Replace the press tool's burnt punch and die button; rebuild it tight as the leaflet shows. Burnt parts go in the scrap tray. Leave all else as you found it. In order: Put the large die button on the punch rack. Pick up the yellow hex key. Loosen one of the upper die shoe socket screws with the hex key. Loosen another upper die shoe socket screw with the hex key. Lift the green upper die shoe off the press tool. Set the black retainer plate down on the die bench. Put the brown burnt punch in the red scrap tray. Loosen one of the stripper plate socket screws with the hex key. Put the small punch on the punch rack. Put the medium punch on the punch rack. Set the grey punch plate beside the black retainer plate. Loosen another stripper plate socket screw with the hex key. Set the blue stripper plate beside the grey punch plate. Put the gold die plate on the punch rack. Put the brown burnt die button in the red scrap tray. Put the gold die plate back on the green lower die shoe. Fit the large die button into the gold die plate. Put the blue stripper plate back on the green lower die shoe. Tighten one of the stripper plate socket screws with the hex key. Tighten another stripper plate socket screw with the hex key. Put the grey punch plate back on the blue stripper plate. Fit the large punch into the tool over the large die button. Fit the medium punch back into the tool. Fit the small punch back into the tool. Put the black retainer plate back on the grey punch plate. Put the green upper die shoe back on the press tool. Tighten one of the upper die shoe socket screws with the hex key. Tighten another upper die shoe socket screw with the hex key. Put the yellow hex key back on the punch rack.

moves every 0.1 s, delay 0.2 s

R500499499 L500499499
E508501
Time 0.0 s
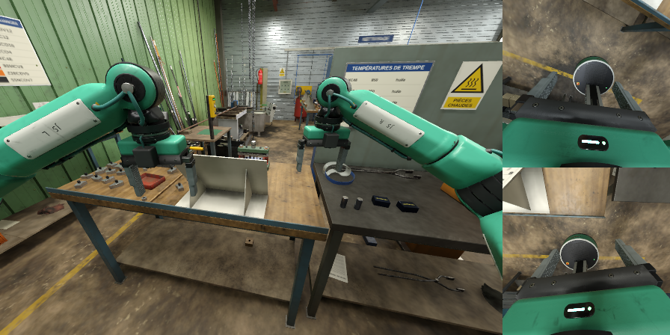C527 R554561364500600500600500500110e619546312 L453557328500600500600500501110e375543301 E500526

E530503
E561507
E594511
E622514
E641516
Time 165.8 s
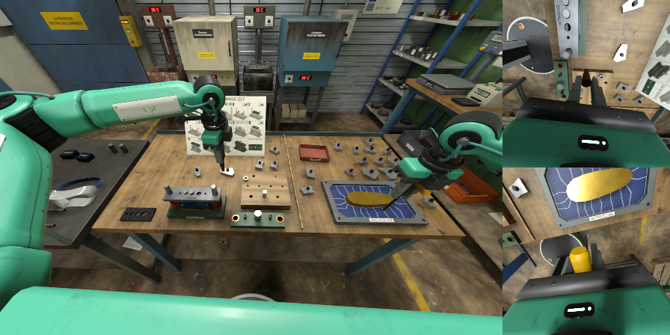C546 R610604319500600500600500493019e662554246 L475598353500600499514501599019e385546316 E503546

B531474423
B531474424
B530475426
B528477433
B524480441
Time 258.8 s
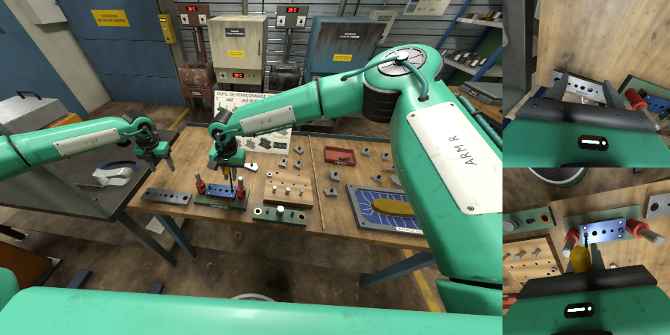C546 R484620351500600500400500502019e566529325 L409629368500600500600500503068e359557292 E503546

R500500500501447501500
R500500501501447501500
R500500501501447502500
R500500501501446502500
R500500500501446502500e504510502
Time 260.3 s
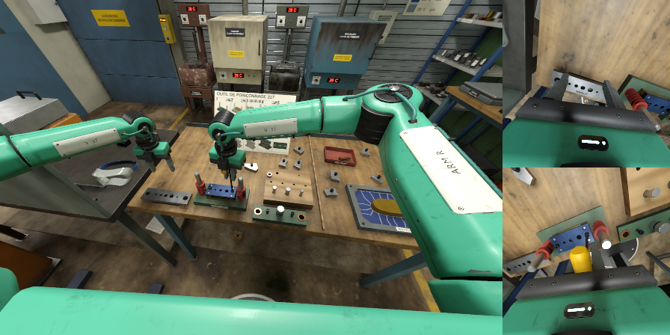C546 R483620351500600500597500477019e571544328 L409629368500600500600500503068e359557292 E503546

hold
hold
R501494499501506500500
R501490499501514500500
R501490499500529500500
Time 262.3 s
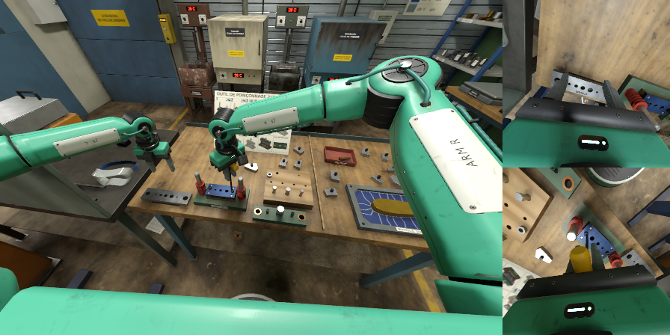C546 R484618351500600500423500436019e569532325 L409629368500600499600500503068e359557292 E503546

R501499499500552500500
R501499499500552500500
R501499499499551500500e490487495
R501499498499551500500
R501499498500551499500
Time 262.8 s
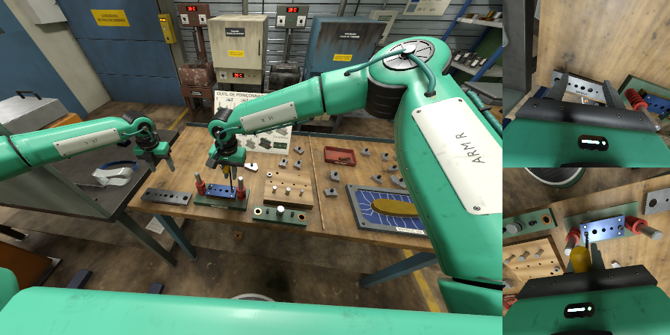C546 R484618351500600501403500526019e565525324 L409629368500600499600500503068e359557292 E503546

R501499498500548499500
R501499499500531500500
hold
R501499499500502500500
R501499499
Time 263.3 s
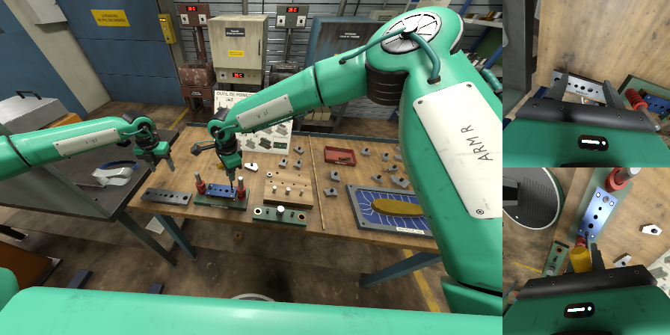C546 R484618351500600500454500589019e560518320 L409629368500600500600500503068e359557292 E503546

hold
R501500499
R501504498
R501507498
R501505499
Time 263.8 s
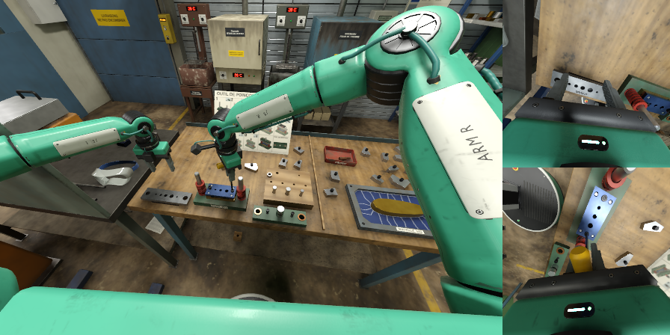C546 R484618351500600500455500590019e560518320 L409629368500600500600500503068e359557292 E503546

hold
hold
R501501499500478500500
R501501499500457501500
R501501499500448501500
R500501500500447501500
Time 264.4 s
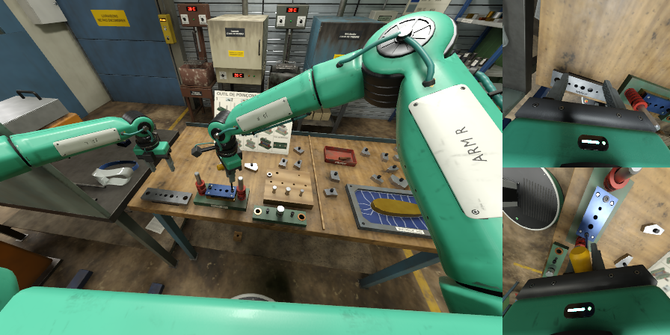C546 R484620351500600500445500584019e560520322 L409629368500600500600500503068e359557293 E503546

R500501500500446501500
R500501500501446501500
R500501500501447501500
R500501500501447501500e504513504
R500501500501446501500
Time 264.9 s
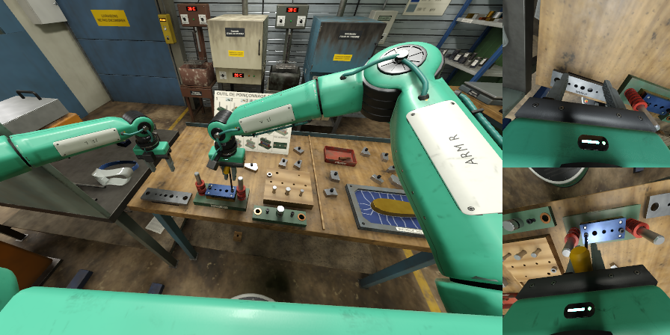C546 R484620351501600500400501502019e565528325 L409629368500600500600500503068e359557292 E503546

R500500500501447501500
R500500501500447502500
R501500501500446502500
R500500501501446502500e504513503
R500500500501447502500
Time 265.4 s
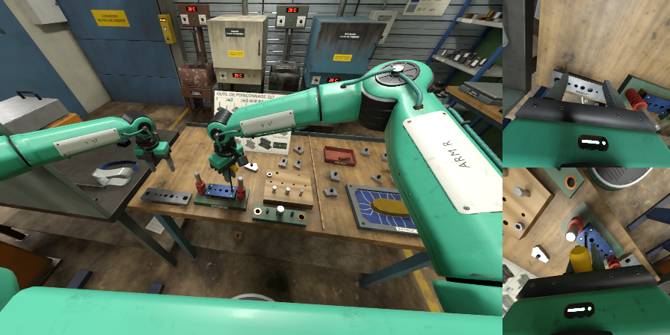C546 R484620351501600500441501419019e567535327 L409629368500600500600500503068e359557292 E503546

R500500500501447502500
R500500500501446502500e503510502
R500500500500446502500
R500500499500446502500
R500500499500447502500
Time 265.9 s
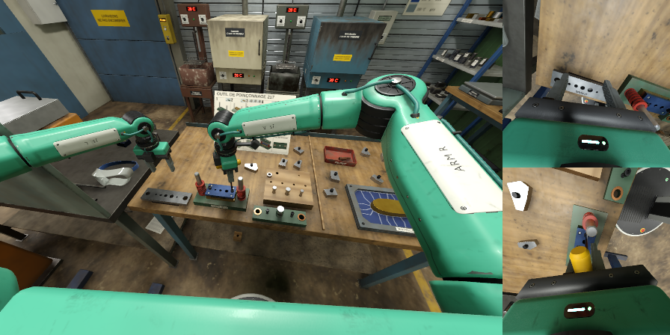C546 R484620351501600500535500406019e569540327 L409629368500600500600500503068e358557292 E503546

R500500499500447501500e501508501
R500500499500447501500
R501500499500450501500
R501500499500468501500
hold
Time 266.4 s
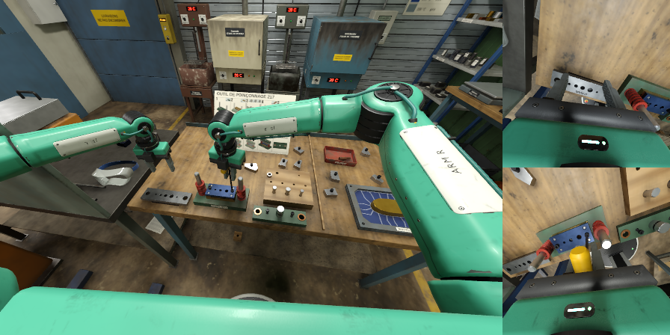C546 R483620351500600500597500476019e571543328 L409629368500600500600500503068e358557292 E503546

R501500499501498500500
hold
R501499500500501500500
R501494500500506500500
R501490499501514500500
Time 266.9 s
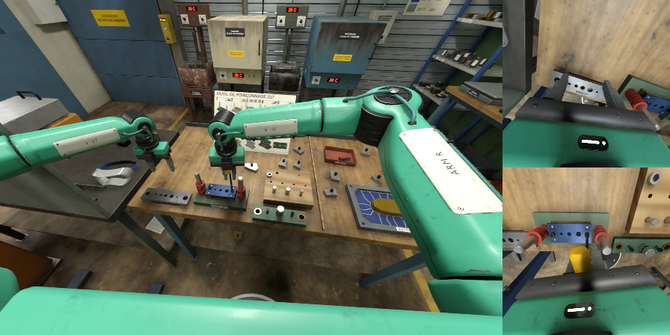C546 R483620351500600500600500504019e572545328 L409629368500600500600500503068e359557292 E503546

R502490499501529500500
R502496498500543500500e498492499 L501498498
R502499498499549500500e496492499
R501499498500551500500
R501499498500552500500
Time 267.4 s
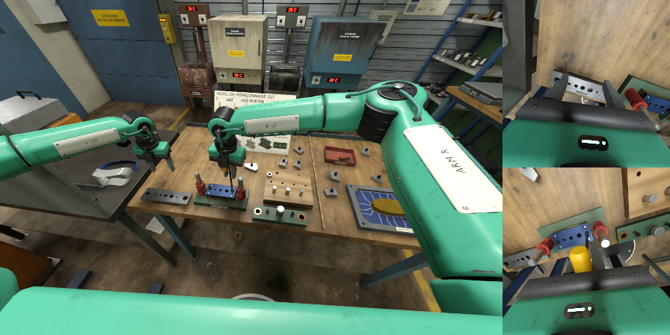C546 R484617351500600500593500464019e572542328 L409629368500600500600500503068e358557292 E503546

R502499498500551500500
R502499498500551500500
R502499498500551500500
R501499498499551500500e495490498
R501499499499551500500
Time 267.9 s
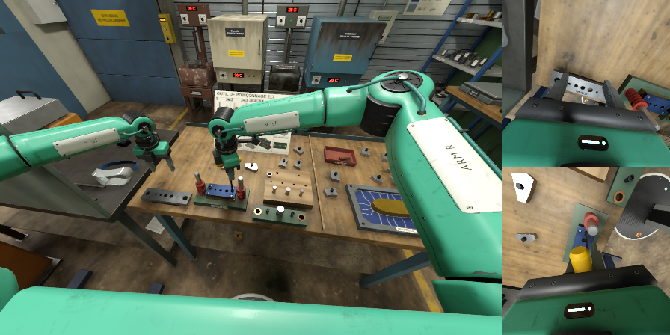C546 R484617351500600501526501403019e571537327 L409629368500600499600500503068e359557292 E503546

R501499500500552499500
R501499499500552499500
R501499498500552500500
R501499498500551500500
R501499499500551500500
